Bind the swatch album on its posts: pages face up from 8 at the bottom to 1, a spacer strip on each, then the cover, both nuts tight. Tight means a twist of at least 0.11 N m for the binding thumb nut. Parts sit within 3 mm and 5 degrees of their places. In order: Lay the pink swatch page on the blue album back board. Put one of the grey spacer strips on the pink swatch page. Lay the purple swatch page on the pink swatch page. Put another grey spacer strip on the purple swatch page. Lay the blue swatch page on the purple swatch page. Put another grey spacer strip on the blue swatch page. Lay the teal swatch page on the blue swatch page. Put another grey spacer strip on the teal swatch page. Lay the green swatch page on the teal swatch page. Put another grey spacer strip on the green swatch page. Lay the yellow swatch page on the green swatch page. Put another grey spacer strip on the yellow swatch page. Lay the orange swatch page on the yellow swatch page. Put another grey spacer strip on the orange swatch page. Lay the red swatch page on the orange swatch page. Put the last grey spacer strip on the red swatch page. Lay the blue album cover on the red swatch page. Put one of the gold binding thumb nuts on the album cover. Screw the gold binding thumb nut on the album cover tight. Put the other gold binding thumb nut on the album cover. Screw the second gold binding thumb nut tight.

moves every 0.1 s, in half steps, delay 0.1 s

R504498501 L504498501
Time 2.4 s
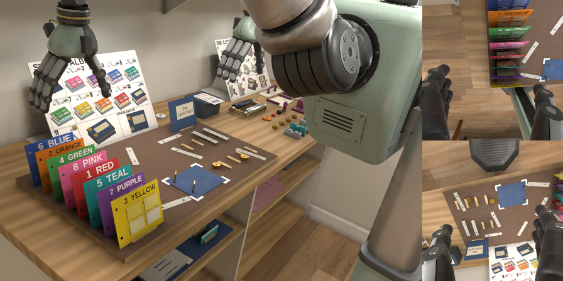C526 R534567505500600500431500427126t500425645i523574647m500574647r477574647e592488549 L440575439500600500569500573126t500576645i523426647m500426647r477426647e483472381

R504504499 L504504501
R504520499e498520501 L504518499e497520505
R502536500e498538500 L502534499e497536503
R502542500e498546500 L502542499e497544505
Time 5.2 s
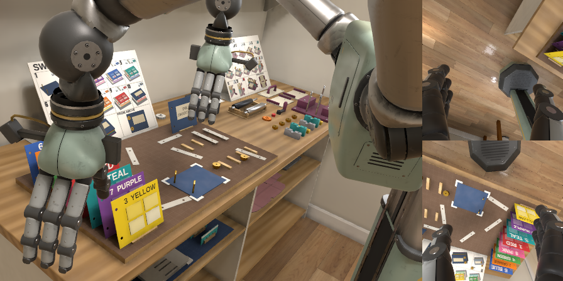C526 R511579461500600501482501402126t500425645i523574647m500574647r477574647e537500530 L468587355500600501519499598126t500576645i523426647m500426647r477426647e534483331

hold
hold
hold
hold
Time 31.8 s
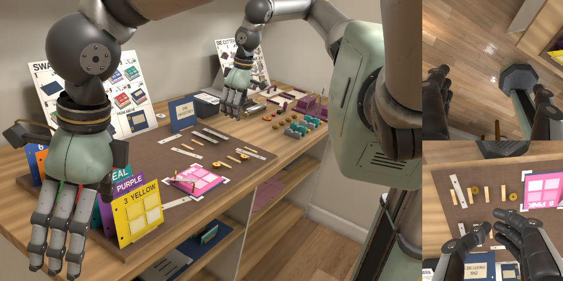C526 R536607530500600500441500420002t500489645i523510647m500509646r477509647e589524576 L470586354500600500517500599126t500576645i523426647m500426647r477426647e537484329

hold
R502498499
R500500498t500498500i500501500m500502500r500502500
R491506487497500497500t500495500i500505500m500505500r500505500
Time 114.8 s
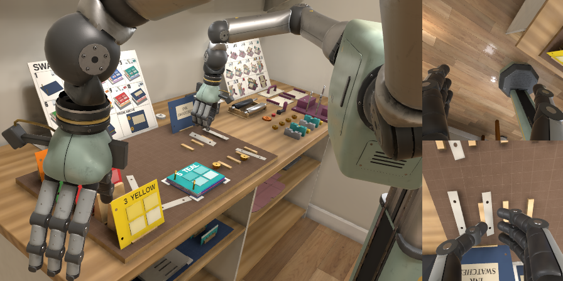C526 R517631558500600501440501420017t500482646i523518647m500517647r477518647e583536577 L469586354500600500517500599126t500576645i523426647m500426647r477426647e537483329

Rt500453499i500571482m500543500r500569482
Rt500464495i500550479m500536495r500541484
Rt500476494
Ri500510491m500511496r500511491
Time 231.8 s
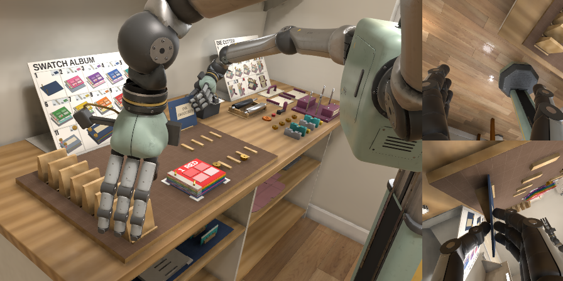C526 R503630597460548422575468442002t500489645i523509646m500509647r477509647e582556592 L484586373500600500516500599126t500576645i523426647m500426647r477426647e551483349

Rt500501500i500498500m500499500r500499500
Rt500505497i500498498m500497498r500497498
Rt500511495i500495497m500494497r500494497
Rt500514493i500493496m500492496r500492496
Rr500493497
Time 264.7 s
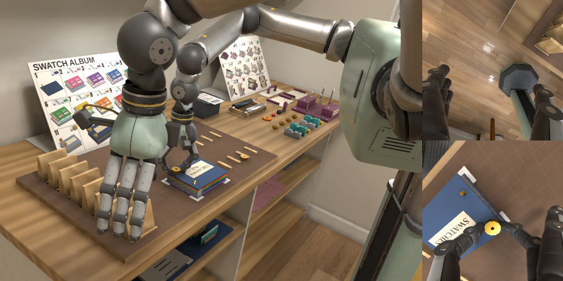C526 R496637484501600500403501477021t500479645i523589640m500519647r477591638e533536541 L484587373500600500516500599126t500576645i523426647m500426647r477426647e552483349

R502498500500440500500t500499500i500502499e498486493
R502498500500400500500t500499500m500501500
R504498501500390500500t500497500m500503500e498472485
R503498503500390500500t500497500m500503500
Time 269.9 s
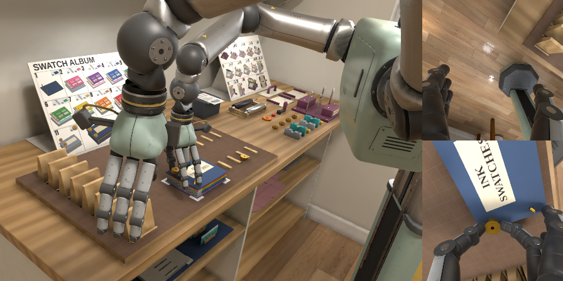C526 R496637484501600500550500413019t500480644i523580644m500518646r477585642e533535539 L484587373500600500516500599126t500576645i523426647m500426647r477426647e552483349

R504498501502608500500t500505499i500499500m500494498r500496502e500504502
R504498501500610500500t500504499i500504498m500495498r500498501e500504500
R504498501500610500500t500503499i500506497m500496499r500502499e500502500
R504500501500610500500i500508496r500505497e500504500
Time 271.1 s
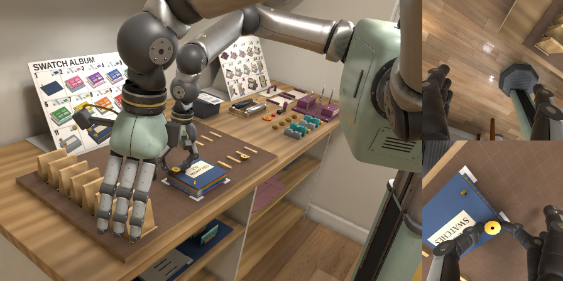C526 R496637483501600500410501456023t500479645i523583643m500520647r477584643e533537541 L484587373500600500516500599126t500576645i523426647m500426647r477426647e552483349

R501498502500392502500t500497500
R501500502498390501500t500497500e498474483
R501498502500390500500t500499500i500507496r500506496
R504498501500390500500i500513492r500511493
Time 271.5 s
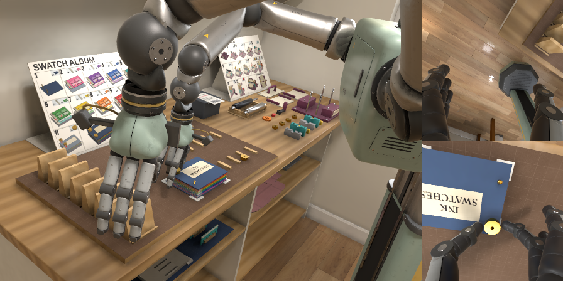C526 R496637483501600500472500404029t500475645i523583643m500522647r477583643e533530538 L484586373500600500516500599126t500576645i523426647m500426647r477426647e552483349

R504498501500390500500i500515490r500515490
R502498500500390500500i500512492r500513491e499470477
R502498500498394500500i500508494r500509493
R502498500498392500500i500505496e501484488
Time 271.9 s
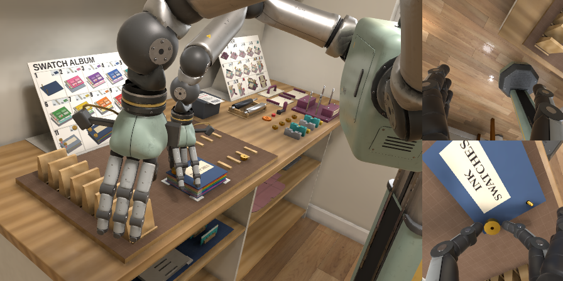C526 R497637483501600501552500415029t500475645i523599632m500523647r477599633e533524534 L484587373500600500516500599126t500576645i523426647m500426647r477426647e552483349

R503498503500392500500e500494492
R503498503500390500500i500502498r500502498e499500496
R502498500500392500500e499502498
R501500502500392500500e499500496
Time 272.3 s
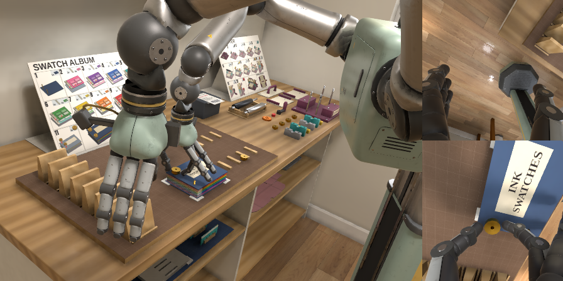C526 R497637484501600500598500480029t500475645i523602630m500523647r477602630e533521532 L484586373500600500516500599126t500576645i523426647m500426647r477426647e552483349

R503500503498390500500r500502498e500504502
R504498501498392500500e500500500
R502498500500394502500e499502498
R502498500500390502500e499504498
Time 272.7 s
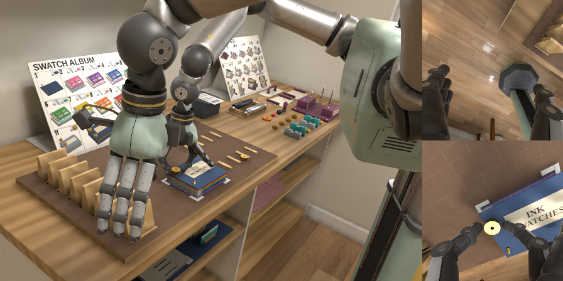C526 R497637484500600500580499560029t500475645i523603629m500523647r477601631e533521532 L484587373500600500516500599126t500576645i523426647m500426647r477426647e552483349

R501498502500392500500e500500500
R501498502500390500500e500502500
R502498500498390500500e500500500
R504500501498390500500e500500500
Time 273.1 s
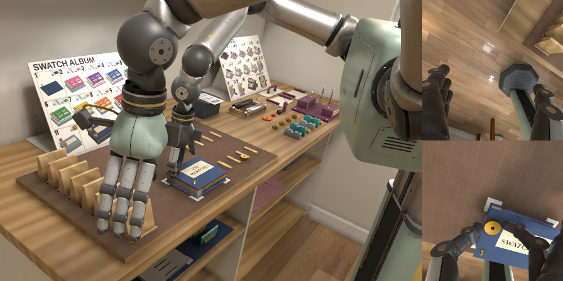C526 R496637484500600500511500599029t500475645i523603629m500523647r477601631e533521533 L484587373500600500516500599126t500576645i523426647m500426647r477426647e552483349

R503498503500392500500
R503498503500392500500t500502500m500498500r500502498
R502496500500390500500m500499500
R502498500500396500500t500504499i500499501m500494498r500501499
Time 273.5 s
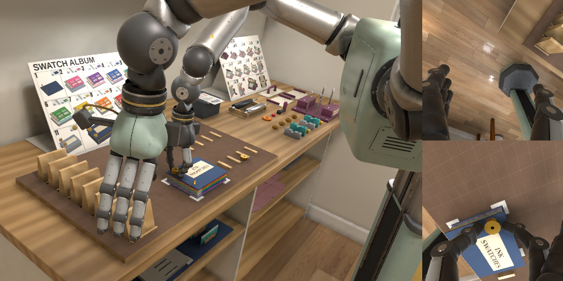C526 R496637484501600500434500575028t500476645i523603629m500522647r477601631e534518531 L484587373500600500516500599126t500576645i523426647m500426647r477426647e552483349

R501500502498432500500t500501500i500500501m500499500r500502498
hold
Rt500503499i500498501m500495499r500502498
R504498501500500502500t500508498i500496504m500489497r500499501
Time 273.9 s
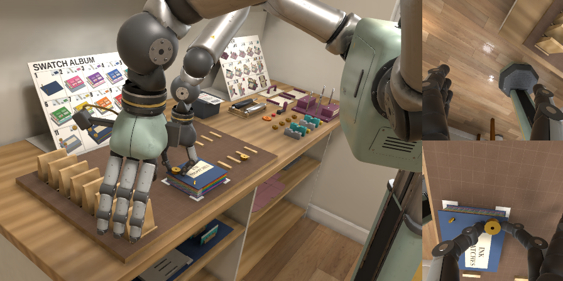C526 R496637484501600500410501543025t500478645i523602630m500520646r477600632e534514527 L484587373500600500516500599126t500576645i523426647m500426647r477426647e552483349

Rt500510497i500494505m500486495r500495504
Ri500493505r500493505
R502498500500506500500i500493505m500486495r500493505
R502498500500542500500i500493505r500493505
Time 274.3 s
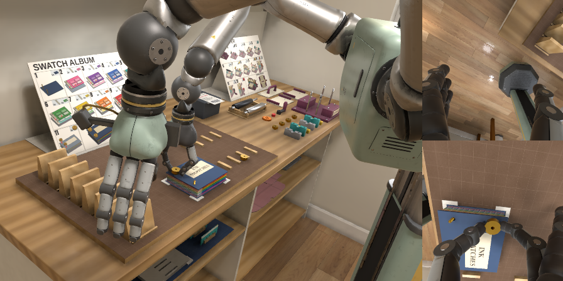C526 R496637484500600500410500543019t500481644i523594636m500518646r477594636e534514528 L484587373500600500516500599126t500576645i523426647m500426647r477426647e552483349

R502498500500584500500i500493504m500487496r500493504
R502498500500604500500t500507498i500493504m500488496r500493504
R502498500500606500500i500495503m500489496
R502498500500608500500t500506498i500494503r500494503
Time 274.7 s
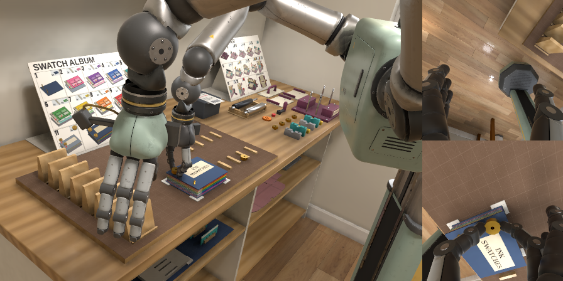C526 R496637484500600500451500587019t500481644i523586641m500518646r477586641e534518531 L484587373500600500516500599126t500576645i523426647m500426647r477426647e552483349

R502498500500610500500m500491497
R502498500500608500500t500505498r500495502
R502496500500606500500t500504499i500497501m500492498r500496502
R502498500500608500500r500498501
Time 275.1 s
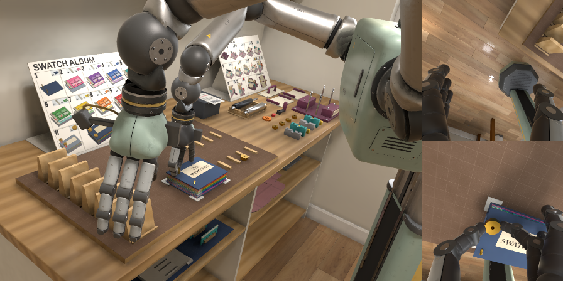C526 R496637484500600500532500595019t500480644i523581644m500518646r477580644e533525536 L484587373500600500516500599126t500576645i523426647m500426647r477426647e552483349

R502498500500608500500i500499500r500501500
R502498500502608500500t500503499i500502499m500493498r500502499
R502498500502608500500i500504498m500495498r500504498e499524506
R502498500500606500500t500502499i500506497m500496498r500505497
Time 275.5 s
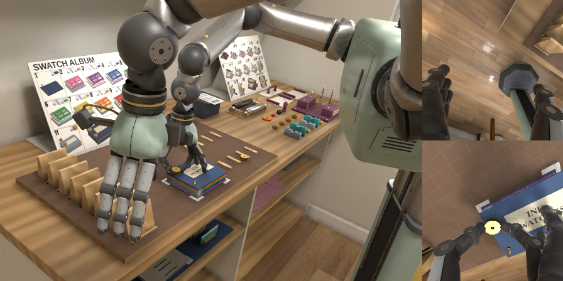C526 R497637484500600500592500540020t500480645i523580644m500518647r477580644e533532539 L484587373500600500516500599126t500576645i523426647m500426647r477426647e552483349

R501498502500606500500t500501500i500508496m500497499r500507496e500516502
R503498503500610500500t500502500i500508496m500496499r500508496e499504496
R504498501500608500500t500504499i500504498m500492498r500505497e499496496
R502498500500608500500t500505498i500498501m500491497r500498501e499500498
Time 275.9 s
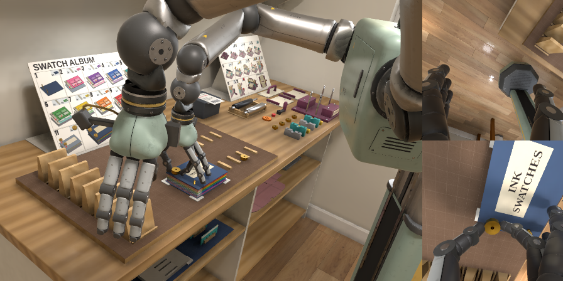C526 R497637484500600500592500460021t500479645i523589640m500518646r477589640e533535540 L484587373500600500516500599126t500576645i523426647m500426647r477426647e552483349

R501498502500608500500m500493497r500497502e499500496
R501498502500608500500t500504499i500497502m500495498r500497502e499502496
R501498502500606500500i500501500m500496499r500500499e499504496
R501498502500606500500t500505499i500502499m500493498r500501499e499500496
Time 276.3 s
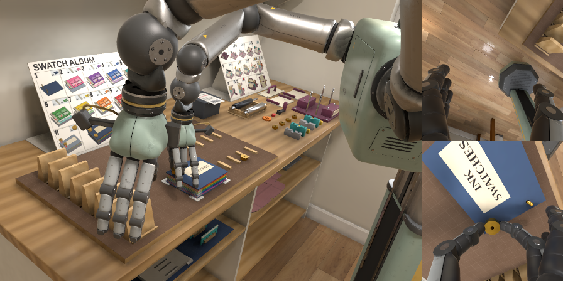C526 R497637483501600500533500405020t500480645i523586641m500518646r477586641e533535540 L484587373500600500516500599126t500576645i523426647m500426647r477426647e552483349

R501498502500608500500i500500499r500501499
R504498501500608500500t500504499m500493498r500500501e500504500
R504500501500606500500t500503499m500495498r500500501e499502496
R502498500500606500500i500502499m500496499r500502499e499496496
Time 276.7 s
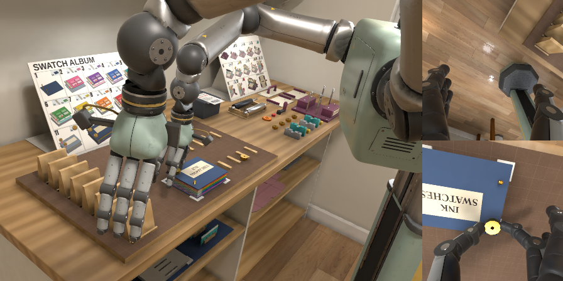C526 R496637483501600500453500412020t500480645i523586641m500518646r477587641e533536540 L484587373500600500516500599126t500576645i523426647m500426647r477426647e552483349

R502498500500608500500t500502499i500503499m500497499
R504498501500610500500t500501500i500501500m500499500r500501499e500504502
R502498500500598500500t500501500i500498501m500501500r500499500e499500498
R502498500500530500500t500499500r500499501
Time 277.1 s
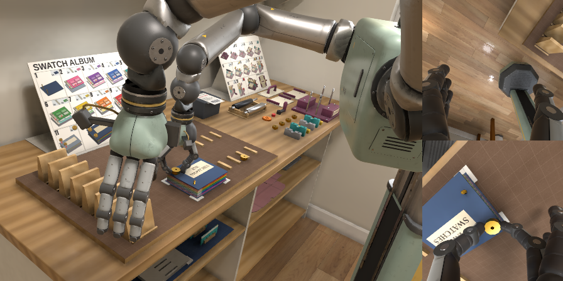C526 R496637484501600500404501474022t500479645i523588640m500519647r477588640e533536541 L484586373500600500516500599126t500576645i523426647m500426647r477426647e552483349

R502500500500446500500m500501500
R502498500500406502500t500499500m500501500e499478489
R501498502500400502500t500497500m500503500
R501498502500398500500t500497500
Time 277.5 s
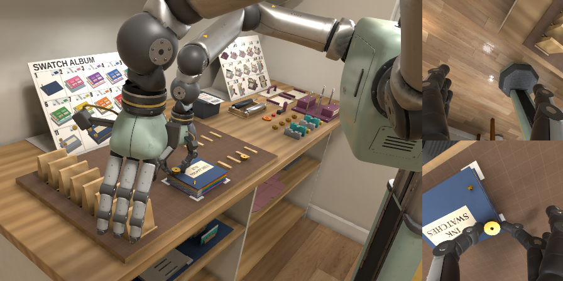C526 R496637483500600500420500440024t500478645i523586641m500520647r477588641e533533539 L484587373500600500516500599126t500576645i523426647m500426647r477426647e552483349

R503498503500398500500
R503498503500402500500i500505497r500505497
R504498501500400500500i500510494m500501500r500508494
R504498501500400500500i500511493r500508494e500474484
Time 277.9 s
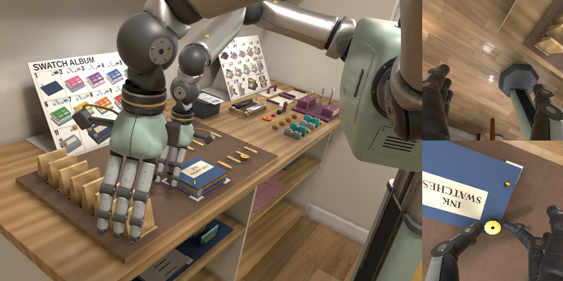C526 R496637483500600500485500401029t500475645i523588639m500522647r477590639e533529537 L484587373500600500516500599126t500576645i523426647m500426647r477426647e552483349

R503498503500400500500i500510493r500507495
R501498502500398500500i500507494r500508493
R502498500500400500500i500505496
R502498500500400500500r500505496
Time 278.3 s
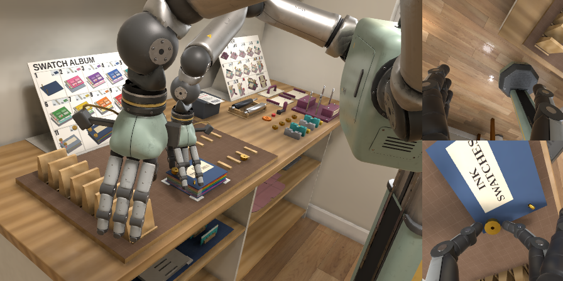C526 R497637484500600501558500418030t500475645i523600631m500523647r477599632e533523534 L484587373500600500516500599126t500576645i523426647m500426647r477426647e552483349

R504498501498398500500e499496494
R504498501498398500500e500504502
R501500502500398500500e498506500
R501498502500402502500e498506500
